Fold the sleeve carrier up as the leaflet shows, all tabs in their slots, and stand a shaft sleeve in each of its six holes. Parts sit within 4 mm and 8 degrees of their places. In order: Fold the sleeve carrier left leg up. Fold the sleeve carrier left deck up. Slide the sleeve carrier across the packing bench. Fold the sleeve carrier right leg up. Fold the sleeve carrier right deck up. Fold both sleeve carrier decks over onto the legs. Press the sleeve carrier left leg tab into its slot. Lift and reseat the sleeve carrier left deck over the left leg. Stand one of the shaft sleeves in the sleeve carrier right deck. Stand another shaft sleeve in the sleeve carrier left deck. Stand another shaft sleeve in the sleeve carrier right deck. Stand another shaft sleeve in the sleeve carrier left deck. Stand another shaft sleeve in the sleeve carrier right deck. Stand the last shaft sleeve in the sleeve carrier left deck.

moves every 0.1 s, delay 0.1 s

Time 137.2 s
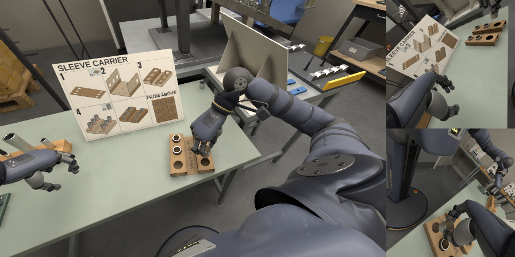C550 R511607320499600501429500430022t516529624i523566625m507567625r490543555l478542551e597586322 L410604295500600500465500406036t515479624i524428625m506428625r490460566l479461560e368556200

R500512499499494499500
R500504500
R500500500500500500500
hold
R500500500
R501506500
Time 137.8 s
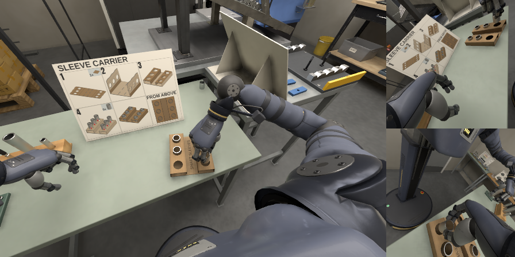C550 R511611319500600500435500424022t515529624i523566625m507567625r490543555l478542551e596588322 L410604295500600500465500406036t515479624i524428625m506428625r490460566l479461560e368556200

R501511500
R501512500
R500511500
R500512500
R500513500
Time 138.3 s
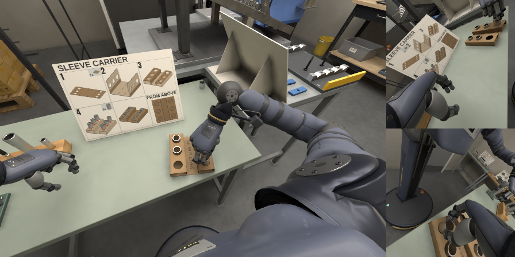C550 R511617319500600500435500424022t515529624i523566625m507567625r490543555l478542551e597590320 L410604295500600500465500406036t515479624i524428625m506428625r490460566l479461560e368556200

R500511500
R500508500
R500505500
R500503500t500512497i500494499m499493498
R500502500t500504499i500498499m500498499
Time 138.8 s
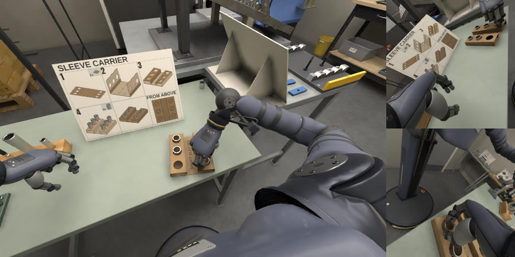C550 R511621320500600500435500424022t515529624i523566625m506567625r490543555l478542551e597591319 L410604295500600500465500406036t515479624i524428625m506428625r490460566l479461560e368556200

Rt500499500i500501500m500501500
Rt500498500i499502500m501502500
Rt500496500i499503500m500503500
Rt500495500i500504500m500504500
Rt500495500i500504500m500504500
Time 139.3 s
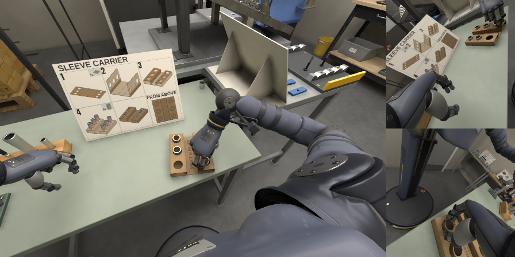C550 R511621320500600500435500424026t515528624i523568625m506570625r490543555l478542551e597591319 L410604295500600500465500406036t515479624i524428625m506428625r490460566l479461560e368556200

Rt500494501i500504500
R500500500i500504500m500503500
R500490500t500495501
R501479500500501500500t500490500i500505500m500504500r500499502l500499501
R501475500500506500500t500492500i500505500m500504500r500498506l501497503
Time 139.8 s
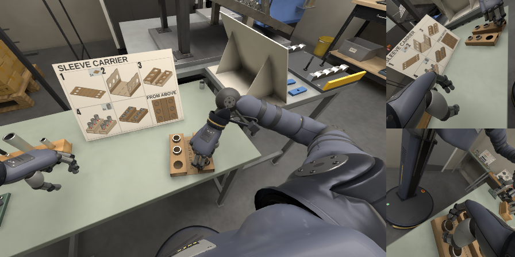C550 R511618320500600500435500424037t515522624i523573625m506574625r490543556l478542551e597589320 L410604295500600500465500406036t515479624i524428625m506428625r490460566l479461560e368556200

R500477499500512500500t500495500r500499504l500498505
R500479500500516500500r500497504
R500481500500518500500r500499505l500500502
R500482500500518500500l501500502
R500482501500518501500
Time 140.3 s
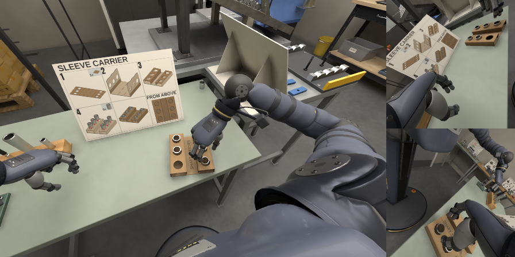C550 R511606320500600500417500444048t515515624i523578625m506578625r490540563l478539556e603582320 L410604295500600500465500406036t515479624i524428625m506428625r490460566l479461560e368556200

R499483503500518501500r500500502l500500502
R499484507500518500500l500500502
R498486514500518500500
R496489520500518500500l500500502
R494493533500518500500
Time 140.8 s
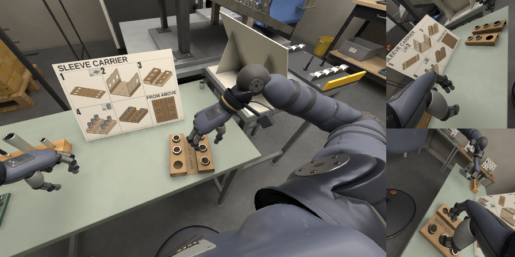C550 R510598324500600500403500476048t515515624i523578625m506578625r490540566l479539559e606576319 L410604295500600500465500406036t515479624i524428625m506428625r490460566l479461560e368556200

R493497545500517500500
R492499551500516500500
R491500552500516500500
R491500552501516500500
R491500551501516500500
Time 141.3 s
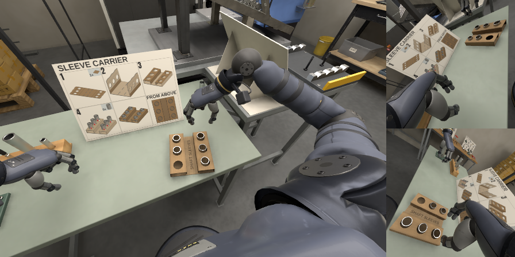C550 R506596350500600499400500508048t515515624i523578625m506578625r490540566l478539560e596580326 L410604295500600500465500406036t515479624i524428625m506428625r490460566l479461560e368556200

R491500551501516500500
R492500552501516500500
R492501552501517500500
R493502552501517500500
R496504552501516500500
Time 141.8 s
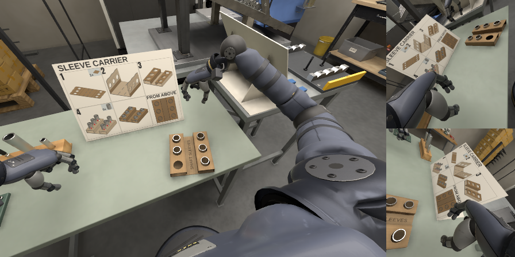C550 R501596378500600499408500539048t515515624i523578625m506578625r490540566l478539560e583583334 L410604295500600500465500406036t515479624i524428625m506428625r490460566l479461560e368556200

R500507551501514500500
R504510551501512500500
R507512551501511500500
R510514550501510500500
R512516548501510499500
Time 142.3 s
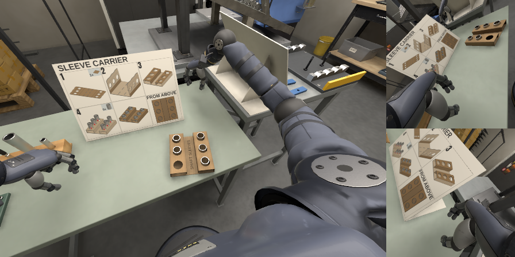C550 R502601406499600499420500560048t515515624i523578625m506578625r490540566l478539560e571581340 L410604295500600500465500406036t515479624i524428625m506428625r490460566l479461560e368556200

R513517547501510499500
R513516547502510500500
R511514543502509500500
R510512537501508499500
R508510529501506499500
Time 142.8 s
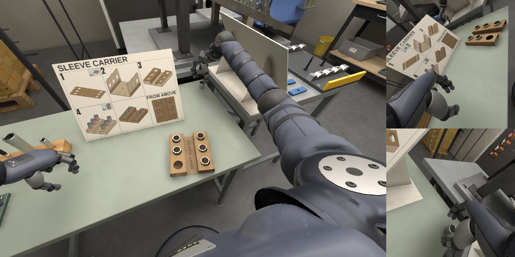C550 R508610431499600499433500574048t515515624i523578625m506578625r490540566l478539560e557575345 L410604295500600500465500406036t515479624i524428625m506428625r490460566l479461560e368556200

R506508521501504500500
R503504512
R501501504
hold
hold
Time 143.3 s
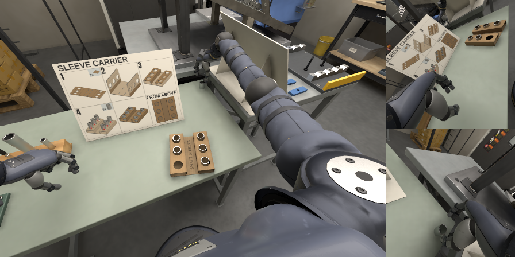C550 R510612439499600500436500577048t515515624i523578625m506578625r490540566l478539560e551570347 L410604295500600500465500406036t515479624i524428625m506428625r490460566l479461560e368556200

hold
R502510500500501499500
R503520501
R502521501t500505500i500498501m500498500l501500499
R500517500t500503500m500497500l501500500
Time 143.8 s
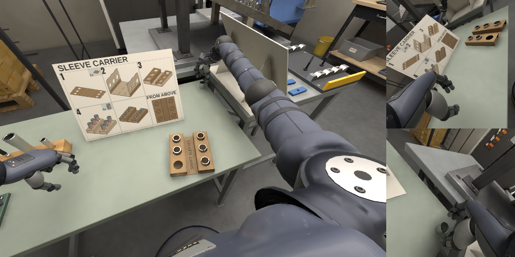C550 R511618439500600500437500578048t515515624i523578625m506578625r490540566l478539560e550572346 L410604295500600500465500406036t515479624i524428625m506428625r490460566l479461560e368556200

R500512500t500503500i500499500m500499500
R500508500t500509499i500495499m500495499r500501498l500500498
R500503500501500500500t500502500i500498500m500499500r500501500l499500500
Rt500507499i500495500m500496500r500500499l500500499
Rt500497501i500500501m500500501r500500501l500500501
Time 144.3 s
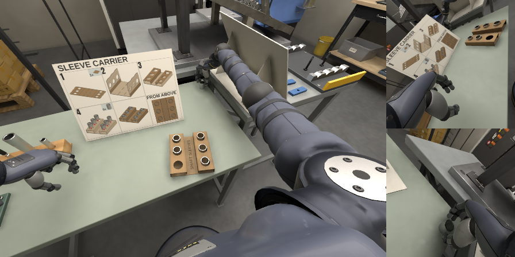C550 R511623439500600500437500578036t515523624i523574625m506574625r490541565l478539559e549574346 L410604295500600500465500406036t515479624i524428625m506428625r490460566l479461560e368556200

Rt500502500i500497500m500497500
Rt500509500i500489500m500490500r500500501
Rt500511500i500488500m500488500
Rt500501500i500499500m500499500
Rt500507498i499498499m500499499r500500499l501500499
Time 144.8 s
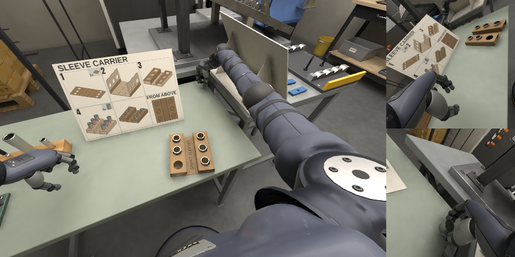C550 R511622439500600501437500578024t515527625i524565626m507566626r490540566l478539559e549574346 L410604295500600500465500406036t515479624i524428625m506428625r490460566l479461560e368556200

Rt501515495i499496497m500497497r500500497l501500497
R500498500t501517495i499492497m499494497
R500488500t501516495i499490497m499491497r500500497
R500477498t501515496r500500497l501500497
R497471487500498500500
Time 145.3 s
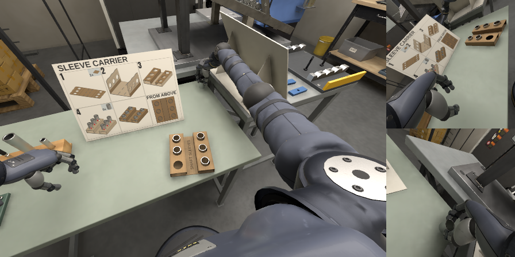C550 R511619439500600500437500578022t515529624i524566625m506567625r490540563l479539557e551573346 L410604295500600500465500406036t515479624i524428625m506428625r490460566l479461560e368556200

R494472473500496500500r500500497
R492480461500496500500i499492498r500500497l500500498
R491489453499495501500e538517486
R489493449499494501500
R489493448499493500500t501516495r499501498l500501499
